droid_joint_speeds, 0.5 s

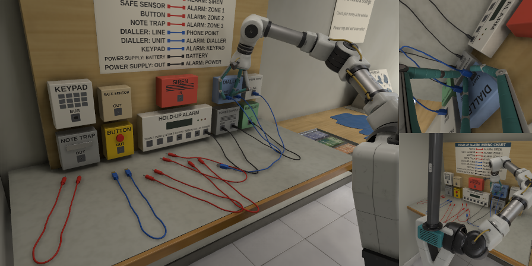R joints 137 31 -103 72 -78 91 -135, 718 -141 195, 30 -4 -95, 95 -11 30, 27, tips 0 -19 167, 18 9 200, -17 10 200. Torso joints 175. Base. Camera -26 717 495, 67 -63 -39, -67 -74 5

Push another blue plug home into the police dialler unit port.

[0.03, 0.05, 0.00, 0.15, -0.04, -0.02, 0.13, 0.85, 0.000, 0.000, 0.000, 0.000, 0.000, 0.000, 0.000, 0.000, 0.000, 0.000, 0.000, 0.000, 0.000]
